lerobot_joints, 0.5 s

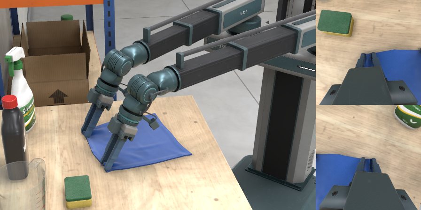R joints 5 146 187 -12 -66 28, 873 -295 917, 39 -24 -89, -52 -86 0, 21. L joints -17 227 234 7 -64 -16, 967 -140 917, 39 -24 -89, -52 -85 0, 21. Torso joints 639. Camera 1898 641 1786, -73 -48 -49, -56 83 2
{"right_j1.pos": 5.4, "right_j2.pos": 145.6, "right_j3.pos": 186.7, "right_j4.pos": -12.5, "right_j5.pos": -65.5, "right_j6.pos": 28.5, "right_grip.pos": 27, "left_j1.pos": -17.1, "left_j2.pos": 227.2, "left_j3.pos": 234.3, "left_j4.pos": 7.4, "left_j5.pos": -63.5, "left_j6.pos": -16.0, "left_grip.pos": 26, "t1.pos": 639.1}

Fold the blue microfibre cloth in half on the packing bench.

{"right_j1.pos": 5.1, "right_j2.pos": 147.1, "right_j3.pos": 188.2, "right_j4.pos": -12.7, "right_j5.pos": -65.8, "right_j6.pos": 28.8, "right_grip.pos": 14, "left_j1.pos": -17.4, "left_j2.pos": 228.1, "left_j3.pos": 235.2, "left_j4.pos": 7.2, "left_j5.pos": -64.1, "left_j6.pos": -15.6, "left_grip.pos": 16, "t1.pos": 638.4}
